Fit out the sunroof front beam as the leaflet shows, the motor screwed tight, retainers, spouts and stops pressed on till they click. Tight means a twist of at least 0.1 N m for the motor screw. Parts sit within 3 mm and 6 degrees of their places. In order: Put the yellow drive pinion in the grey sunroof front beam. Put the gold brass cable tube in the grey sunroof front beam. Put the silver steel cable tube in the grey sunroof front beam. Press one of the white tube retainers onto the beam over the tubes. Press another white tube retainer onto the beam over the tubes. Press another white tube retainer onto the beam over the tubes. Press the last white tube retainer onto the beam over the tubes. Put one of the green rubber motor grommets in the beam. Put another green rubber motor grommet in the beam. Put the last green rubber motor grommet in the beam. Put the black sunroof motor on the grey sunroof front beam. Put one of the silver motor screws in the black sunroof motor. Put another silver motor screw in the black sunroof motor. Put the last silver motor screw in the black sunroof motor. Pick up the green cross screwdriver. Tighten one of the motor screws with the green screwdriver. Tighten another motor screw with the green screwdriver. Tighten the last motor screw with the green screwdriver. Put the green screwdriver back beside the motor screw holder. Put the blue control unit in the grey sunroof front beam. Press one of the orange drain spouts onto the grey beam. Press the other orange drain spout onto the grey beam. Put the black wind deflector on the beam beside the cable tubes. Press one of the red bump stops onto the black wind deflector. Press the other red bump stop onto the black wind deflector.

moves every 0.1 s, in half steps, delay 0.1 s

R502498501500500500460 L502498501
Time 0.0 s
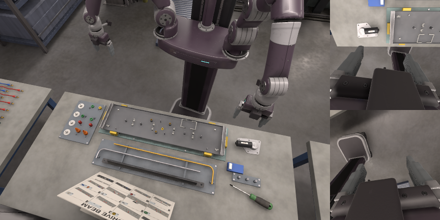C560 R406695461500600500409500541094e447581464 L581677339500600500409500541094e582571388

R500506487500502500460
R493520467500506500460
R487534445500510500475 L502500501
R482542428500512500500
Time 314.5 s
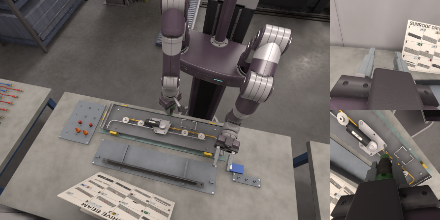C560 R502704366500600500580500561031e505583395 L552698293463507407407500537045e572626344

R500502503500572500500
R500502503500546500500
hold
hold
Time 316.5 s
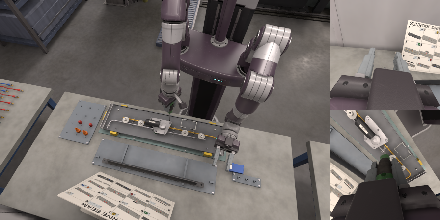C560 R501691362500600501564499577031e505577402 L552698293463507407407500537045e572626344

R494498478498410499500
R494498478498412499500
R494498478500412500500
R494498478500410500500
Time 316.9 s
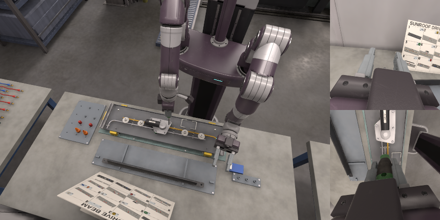C560 R500691356500600500501500600031e505579399 L552698293463507407407500537045e572626344

R494498478500410500500
R495498476500410500500
R497498478500410500500
R496498479498412499500
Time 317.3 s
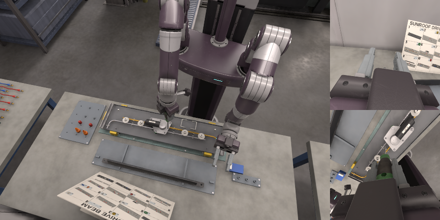C560 R499691351499600500436499577031e504581395 L552698293463507407407500537045e572626344

R494498478501412498500
R494498478500410500500
R494498478500412500500
R494498478500412500500
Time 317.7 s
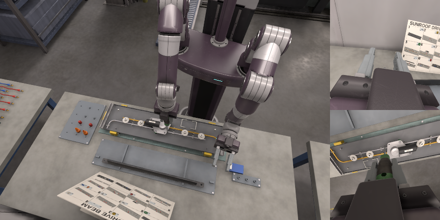C560 R497691345500600500402500519031e503583392 L552698293463507407407500537045e572626344

R496500479500410500500
R497498478498410499500 L496498505
R495496476498412499500 L476498515500506500500
R494498478500410500500 L451498528500514500500
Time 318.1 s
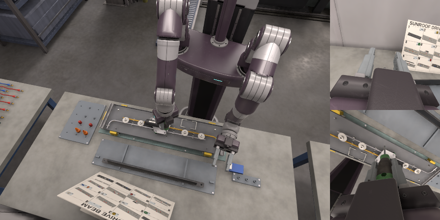C560 R497691340500600500412500452031e503585389 L551698294462507408407500538045e571626344

R493500480500410500500 L430498542500522500500
R494498478498412499500 L417496552500526500500
R494496478497412500500 L413496557500526500500
R496498479499410502500 L414498563499526502500
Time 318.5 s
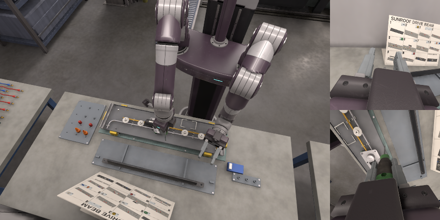C560 R495691334500600500463500407031e502587386 L534698303448507415415500552045e564626348

R497498478500410500500 L419498566499528502500
R496498479500414500500 L424498570500528500500
R495498481498424499500 L427498572500528500500
R497498485498436499500 L431498573500528500500
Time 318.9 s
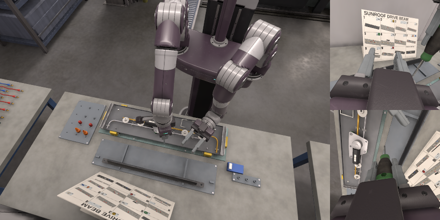C560 R494691329500600500529500404031e501590383 L517698317432507427427500568045e554626356

R499498489500454500500 L443496567500524500500
R499498494500468500500 L456496557500520500500
R500498497499484502500 L469498544500514500500
R502498501499496502500 L481498531499510502500
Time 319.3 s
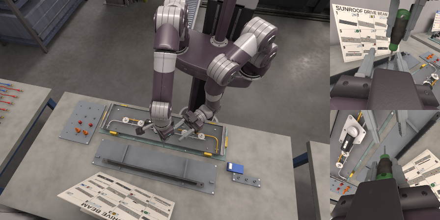C560 R493691326500600500558500419031e501592381 L505698330421507439439500579045e547626363

L492498517
hold
hold
L481498488496500502500
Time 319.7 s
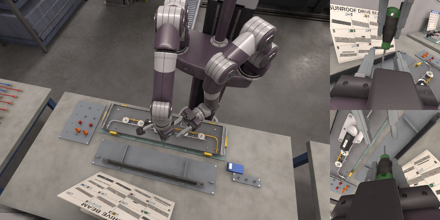C560 R494691326500600500559500419031e501592381 L503698333419506441441500581045e546626365

L460496477495500504500
L454496472498500503500
L458496473499500502500
L467498477
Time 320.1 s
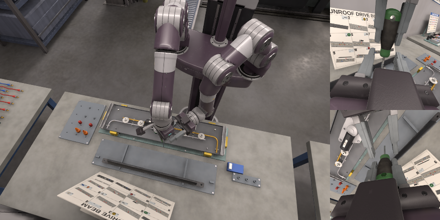C560 R493692326500600500558500419031e501592381 L495698328419503441441500581045e544628364

L477498485
L488498493
hold
L502498501
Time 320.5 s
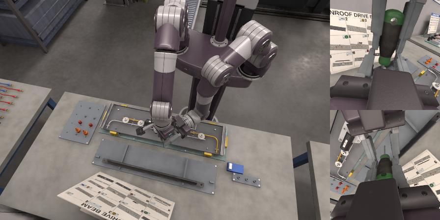C560 R494692326500600500558500419031e501592381 L490697325419503441441501581045e543628363

L502498501500500500460
L502498501500500500460
L502500501500500500460
L502500501500500500490
L502498501500500500490
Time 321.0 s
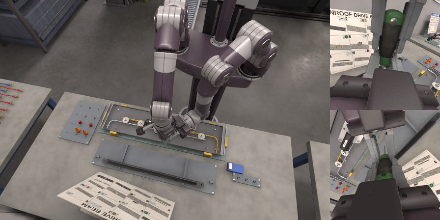C560 R494692326500600500558500419031e501592381 L490697325419503441441501581026e543628363

L502498501500500500490
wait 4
R500498503501498498527
hold
R500498503500500500500
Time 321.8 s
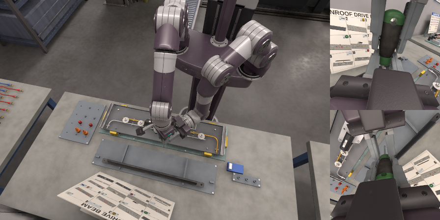C560 R493692326501600500559500419049e501592381 L490698324419503441441501581026e543628363

R502498501
R503484502
R503458502
R502438501
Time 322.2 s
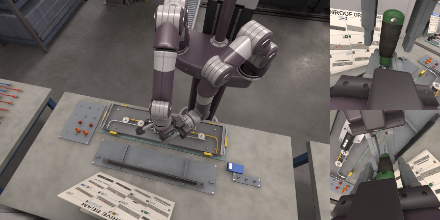C560 R494689326500600500559500419058e501591382 L490698324419503441441500581026e543628363

R502432501500498500500
R502440501
R502458501
R502474501
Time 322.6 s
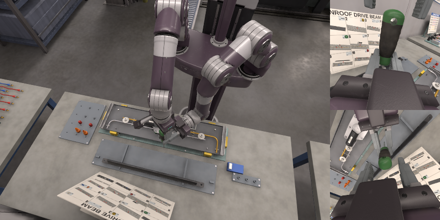C560 R494676326500600499560499420058e502585386 L490698325419503441441501581026e543628363

hold
hold
hold
hold
R504500534 L517500488510496497500
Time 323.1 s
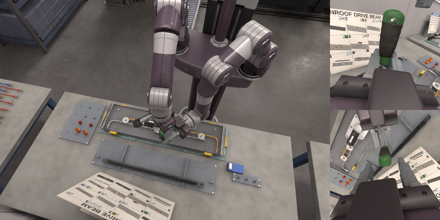C560 R494674326500600500560500420058e502584387 L490698324419503441441500581026e543628363

R503502565500504500500 L533504470518490493500
R488506584500516500500 L547504455525484491500
R468514594500530500500 L557504445530478490500
R449522592500540500500 L566504437533474493500
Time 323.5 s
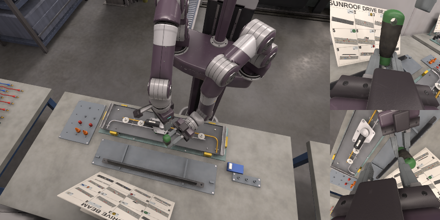C560 R493675338501600500555499417058e502579395 L496699318424514437436493576026e547623360

R437528585502546501500 L571506434534472496500
R432530582502550501500 L578508434534470498500
R434530580502552501500 L583506438533468500500
R433530584502552501500 L591508441532464502500
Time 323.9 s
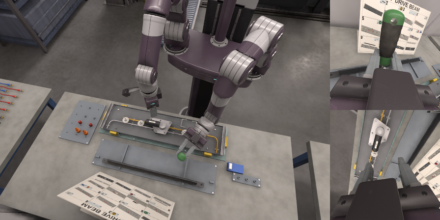C560 R479681356501600499524499403058e496576404 L512701304438533429422478558026e555614354

R434530586502552501500 L594508446532462504500
R436530587502552501500 L597510449532462504500
R437530585500552503500 L599510453532460504500
R439530587502552504500 L603512458531460506500
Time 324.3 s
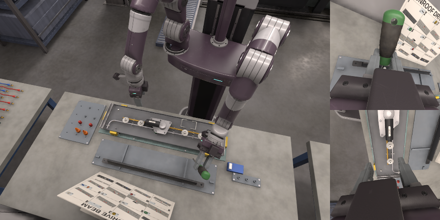C560 R464688375501600499485499401058e488576410 L533703291457550425411464527026e566607348

R442530589503552502500 L606512463530458508500
R443530590502552501500 L606512470528458509500
R445530591502552501500 L607514476528456509500
R447530593503552502500 L609516480528456509500
